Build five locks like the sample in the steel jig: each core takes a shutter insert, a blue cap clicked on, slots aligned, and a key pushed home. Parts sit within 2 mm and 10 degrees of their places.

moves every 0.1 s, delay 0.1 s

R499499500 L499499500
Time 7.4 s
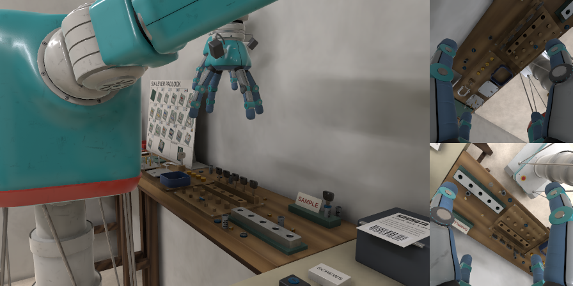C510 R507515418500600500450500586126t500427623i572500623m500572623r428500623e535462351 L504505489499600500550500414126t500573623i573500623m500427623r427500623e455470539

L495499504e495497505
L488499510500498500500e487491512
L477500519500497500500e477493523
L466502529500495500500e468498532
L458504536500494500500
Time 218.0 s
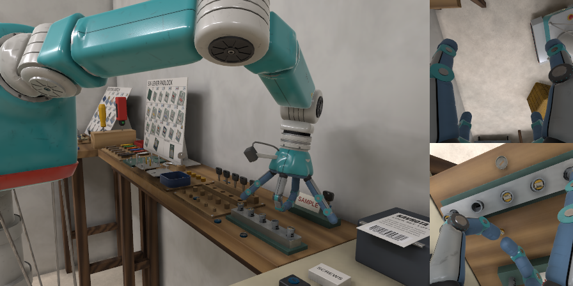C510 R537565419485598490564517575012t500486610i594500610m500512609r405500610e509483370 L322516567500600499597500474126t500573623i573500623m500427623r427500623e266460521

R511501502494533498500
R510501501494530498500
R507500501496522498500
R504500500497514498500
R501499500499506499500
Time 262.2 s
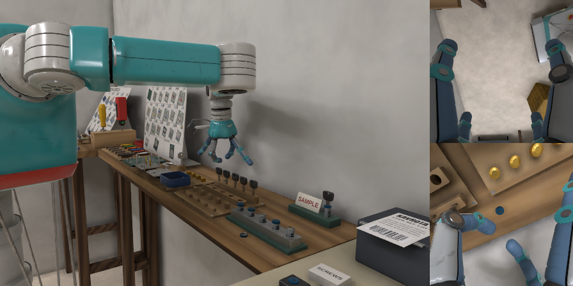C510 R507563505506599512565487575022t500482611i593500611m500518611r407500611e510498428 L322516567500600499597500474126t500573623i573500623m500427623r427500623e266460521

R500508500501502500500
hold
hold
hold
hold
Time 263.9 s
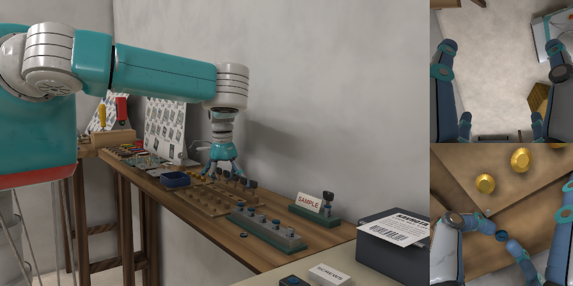C510 R508575506504600506569493572021t500483611i593500611m500517611r407500611e507505432 L322516567500600499597500474126t500573623i573500623m500427623r427500623e266460521

Rm500495500
Rt500504501m500495500
Rt500502501m500497500
Rt500500499i503500498m500497498r498500498
Rt500502497i499500500m500495495r501500500
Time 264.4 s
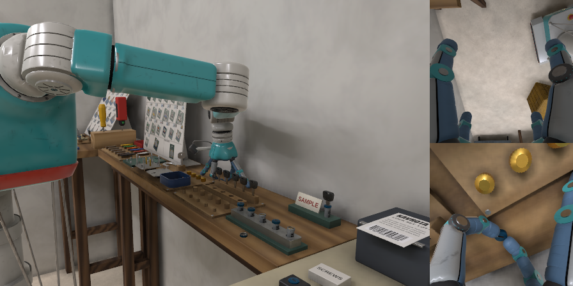C510 R508575506504600506569493572011t500488611i593500611m500513612r407500611e507505433 L322516567500600499597500474126t500573623i573500623m500427623r427500623e266460521

Ri497500502r503500502
Rt500503498i495500504m500495497r503500503
Rt500504499i495500504m500495498
Rt500504498i495500504r503500502
Ri494500504m500494497r504500503
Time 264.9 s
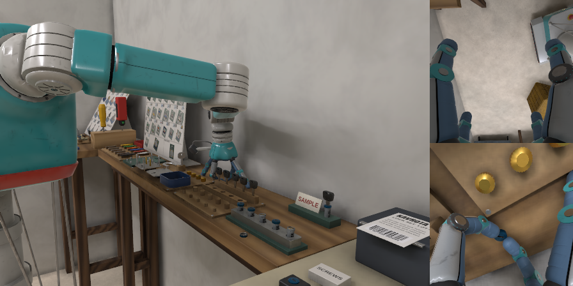C510 R508575506504600506569493572011t500488611i590500614m500512611r409500613e507505433 L322516567500600499597500474126t500573623i573500623m500427623r427500623e266460521

Rr505500503
Ri495500504r505500504
Ri494500504
hold
Ri498500502r504500503
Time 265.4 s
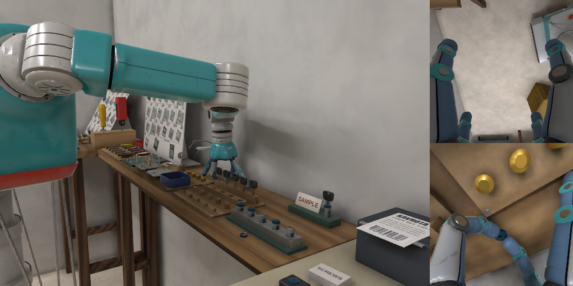C510 R508574506504600507569493572011t500488611i587500616m500512611r410500614e507505433 L322516567500600499597500474126t500573623i573500623m500427623r427500623e266460521

R500498499i497500502
R500495499
R500487499500499500500
R500474499501496500500
R500461498502493500500
R500450496502491500500i498500501e507473489
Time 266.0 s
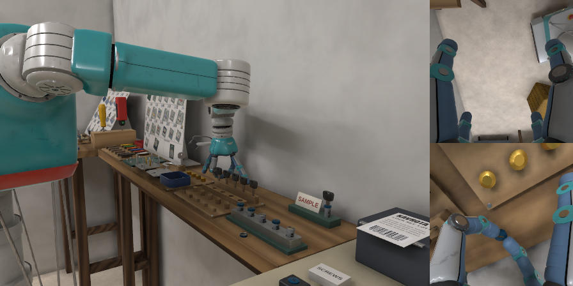C510 R508567506503600507566492575011t500488611i585500617m500512611r413500616e509500430 L322516567500600499597500474126t500573623i573500623m500427623r427500623e266460521

R503452485502490500500e509472481
R508464468502489501500
R512481454502489501500i498500501
R514495447502489500500
R513502445502489500500
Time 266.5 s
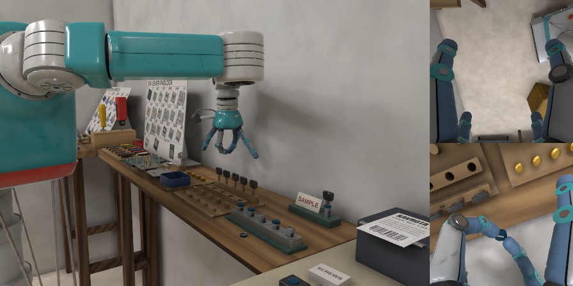C510 R511550490502599512551489586011t500488611i582500619m500512611r413500616e514490410 L322516567499600499597500474126t500573623i573500623m500427623r427500623e266460521

R513504445502489500500i498500501
R514504444502489500500
R514504445503489500500
R514504445503489500500
R514504444502489499500
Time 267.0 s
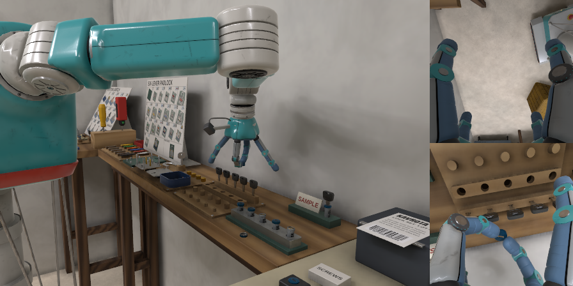C510 R519553461499599517532484593011t500488611i581500620m500512611r413500616e512485379 L322516567500600499597500474126t500573623i573500623m500427623r427500623e266460521

R514504444502489499500
R514504444502489499500
R514504444503489499500
R514504443503489499500
R514504444502489499500
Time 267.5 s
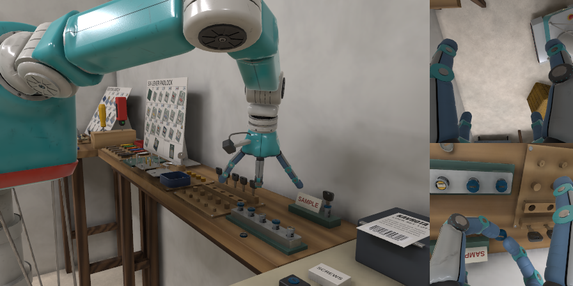C510 R526556432498598522512478597011t500488611i581500620m500512611r413500616e501474358 L322516567500600499597500474126t500573623i573500623m500427623r427500623e266460521

R514504444502489499500
R514505446503489499500
R513505448503489498500
R510504458502491498500e489494491
R506503474501495499500
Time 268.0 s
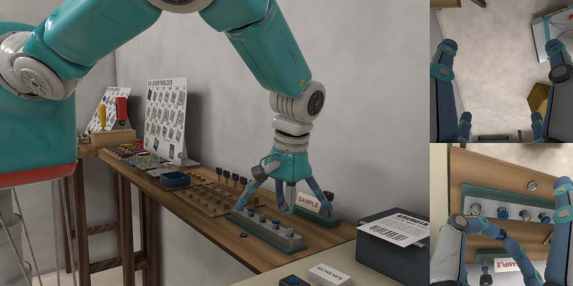C510 R534559404496596526493473596011t500488611i581500620m500512611r413500616e492466350 L322516567500600499597500474126t500573623i573500623m500427623r427500623e266460521

R503502489
hold
hold
hold
R500504502501500500500
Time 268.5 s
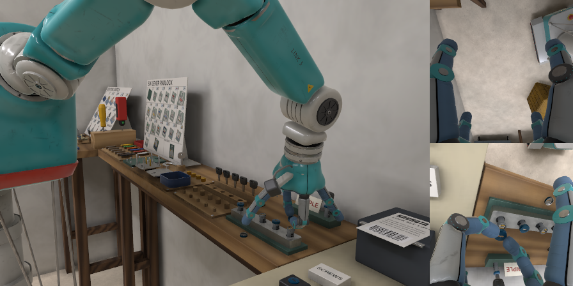C510 R535560399496596527491473596011t500488611i581500620m500512611r413500616e491467350 L322516567500600499597500474126t500573623i573500623m500427623r427500623e266460521

R500509504503500501500
R500509504
R500505503
R499502502
R500501501
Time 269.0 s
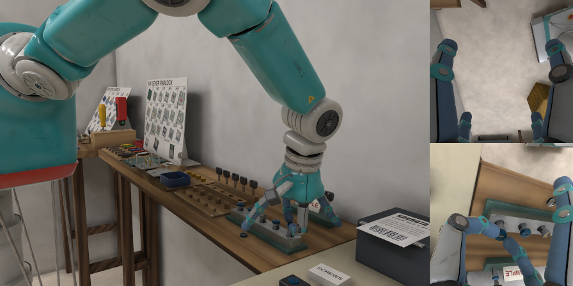C510 R535564401495595530491470595011t500488611i581500620m500512611r413500616e493469351 L322516567500600499597500474126t500573623i573500623m500427623r427500623e266460521

R500500502
R500499502499500499500
R499498503493499499500
R499499502487500499500
R500499502484500498500
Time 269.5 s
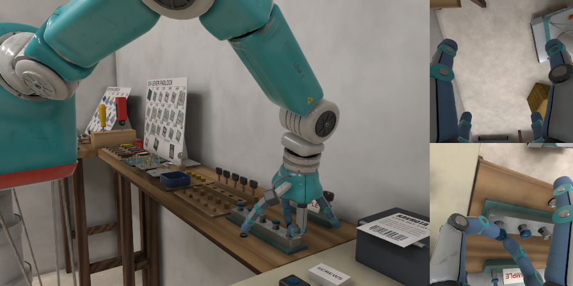C510 R535565402495597523490477597011t500488611i581500620m500512611r413500616e495470352 L322516567500600499597500474126t500573623i573500623m500427623r427500623e266460521

R500499502485500498500
R499500501491500499500
R499501499
R499502499
R499503499
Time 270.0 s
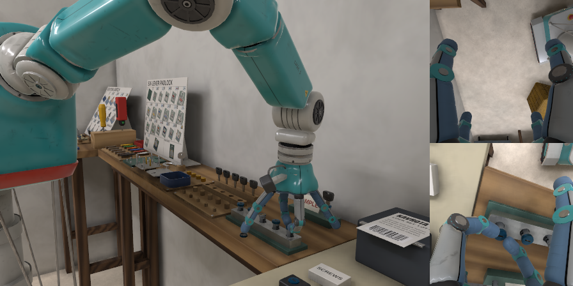C510 R535566402497600506490494599011t500488611i581500620m500512611r413500616e497472354 L322516567500600499597500474126t500573623i573500623m500427623r427500623e266460521

hold
hold
R499499500t500502499i499500500m500495497
R499498499t500501500m500498499
R500497500t500499500i501500500m500501500
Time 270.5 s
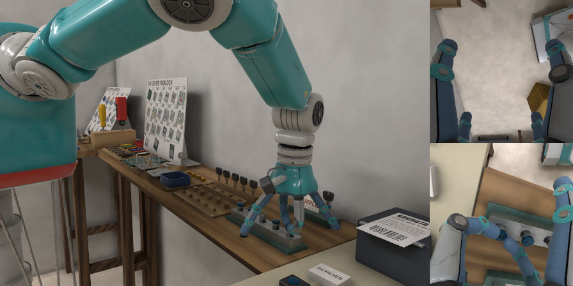C510 R535566402497600506490494599011t500488610i580500620m500513612r413500616e497472354 L322516567500600499597500474126t500573623i573500623m500427623r427500623e266460521

R500496500t500498500i501500500m500502500
R500494500t500496500m500504500
R500494499t500493500i505500497m500508500r497500498
Rt500494501i509500494r495500496
R500497500i510500493
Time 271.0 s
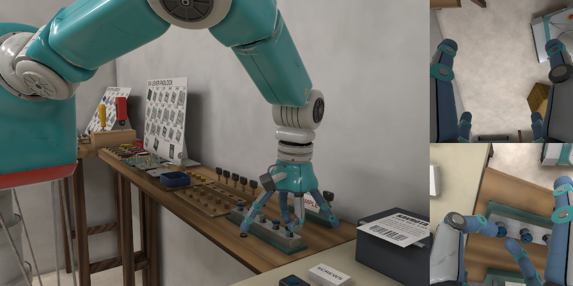C510 R535564401497600506490494599021t500483610i583500619m500517611r412500616e496471354 L322516567500600499597500474126t500573623i573500623m500427623r427500623e266460521

Rt500498501i510500493
Ri508500494r497500497
hold
R500496499i503500497r496500497
R499493500
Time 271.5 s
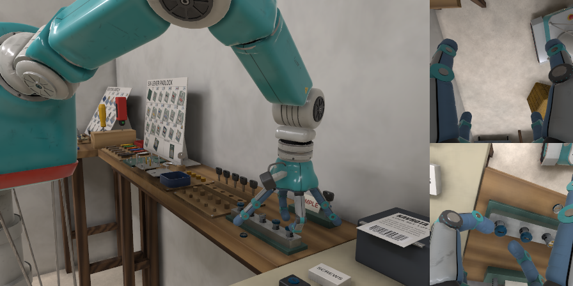C510 R535564402497600506490494599028t500480611i595500610m500521612r411500615e496471354 L322516567500600499597500474126t500573623i573500623m500427623r427500623e266460521

R492491505499496499500
R483492510498492499500t500501500m500499500r494500495
R474495516498487499500t500503498i502500498m500494497r496500497
R468500520498484499500t500503500i503500497m500497500r497500497
R466505522498483498500t500504498i502500498m500493497r499500499
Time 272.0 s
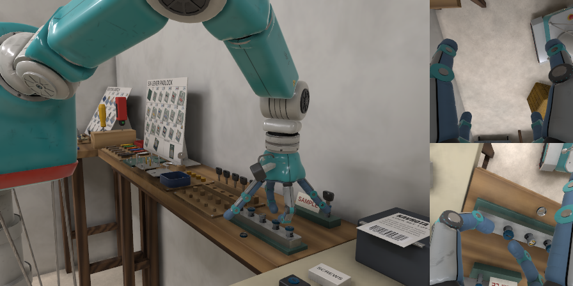C510 R527561406498600503476497597024t500481610i593500611m500518611r405500610e496470353 L322516567500600499597500474126t500573623i573500623m500427623r427500623e266460521

R468508520498484498500t500501501i503500497m500500501r499500499
R479509513498488499500i502500498r499500499
R490508506499493500500t500499501i502500498
R496505502
Ri502500498
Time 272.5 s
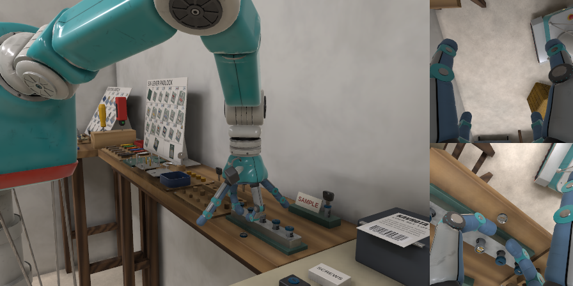C510 R515566413500600500456500590021t500483611i592500612m500517611r404500609e499474356 L322516567500600499597500474126t500573623i573500623m500427623r427500623e266460521

Ri502500498
hold
R500499499
R500504499
R500510498i504500497
R500515498
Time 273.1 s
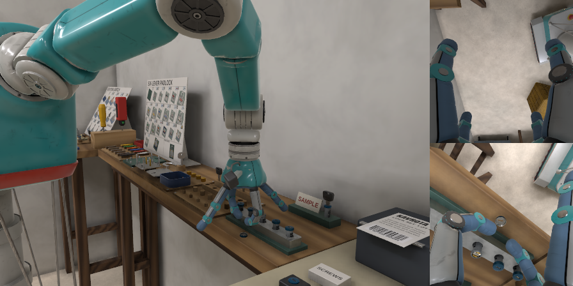C510 R515569413500600500456500590021t500483611i590500614m500517611r404500608e499475356 L322516567500600499597500474126t500573623i573500623m500427623r427500623e266460521

R500517498
R499513499i503500497
R499507499i503500497
Ri503500497
R500499500i502500498
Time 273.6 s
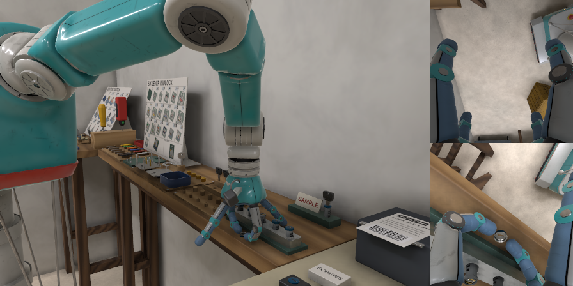C510 R515575413500600500456500590021t500483611i593500612m500517611r404500608e501478358 L322516567500600499597500474126t500573623i573500623m500427623r427500623e266460521

Rt500504500i504500497m500496500
Rt500505500m500495500
hold
Rt500504500m500495500
Rt500500499m500499500
Rt500502498i500500499m500496497r502500502
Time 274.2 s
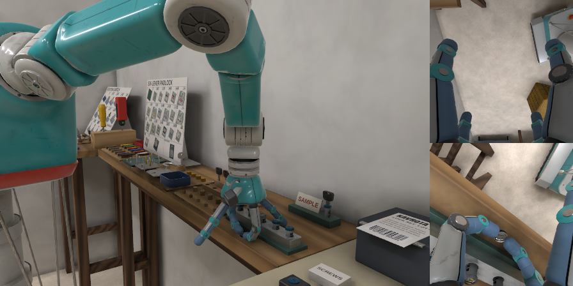C510 R515575413500600500456500590012t500487611i595500610m500513611r404500608e501478358 L322516567500600499597500474126t500573623i573500623m500427623r427500623e266460521

Rt500502497i497500502m500495496r505500504
Rt500504498i495500504
Rt500503499i496500503r505500504
Ri498500502m500496498r505500504
Rr505500504
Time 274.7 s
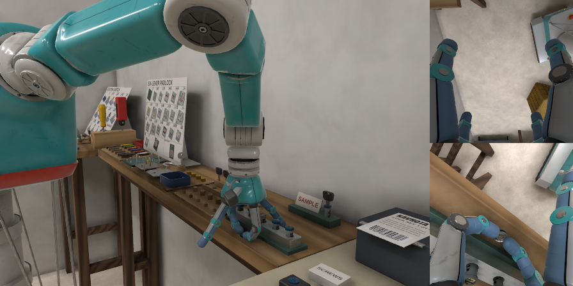C510 R515575413500600500456500590012t500487611i587500616m500512610r409500613e501478358 L322516567500600499597500474126t500573623i573500623m500427623r427500623e266460521

Rr505500504
hold
Ri499500500m500495497r506500504
R500497499
R500492499i498500501
R500481500t500503498i495500503r506500504
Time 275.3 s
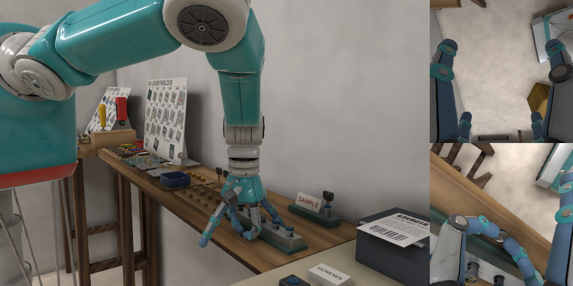C510 R515574413500600500456500590011t500488611i586500616m500512610r413500616e501477357 L322516567500600499597500474126t500573623i573500623m500427623r427500623e266460521

R500472504i494500503r506500503
R501472518500498500500
R502477533500495500500
R505486535500490501500i498500501r503500501
R508493528500485501500
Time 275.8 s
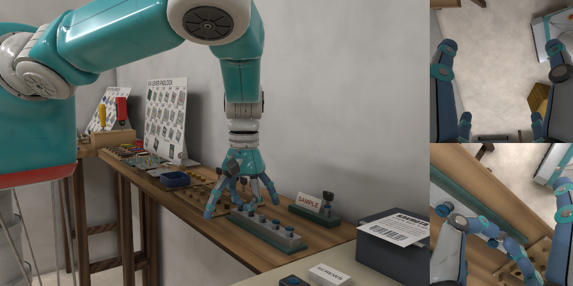C510 R516562424500600500448500586011t500488611i580500620m500512610r420500619e503477361 L322516567500600499597500474126t500573623i573500623m500427623r427500623e266460521

R512497524500484500500
R516500524500486500500
R518511522500491500500
R516523517
R509522509
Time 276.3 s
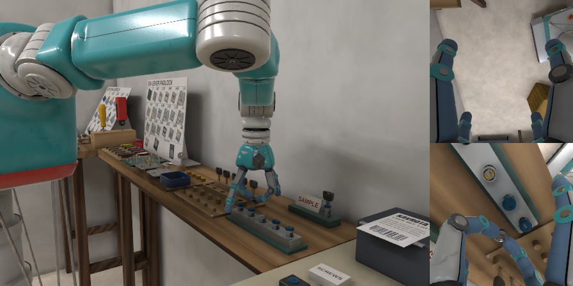C510 R524567436499600500432500574011t500488611i579500620m500512610r421500620e509487371 L322516567500600499597500474126t500573623i573500623m500427623r427500623e266460521

R503514503e503506507
R500506500
hold
hold
hold
R500502499500500499500
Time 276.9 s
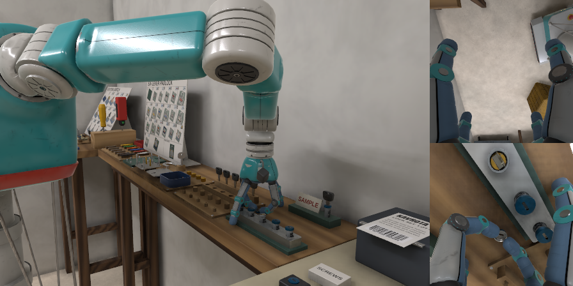C510 R525571436500600500433500574011t500488611i579500620m500512610r421500620e510488373 L322516567500600499597500474126t500573623i573500623m500427623r427500623e266460521

R500505499
R500506499
R500504500
R500504499
hold
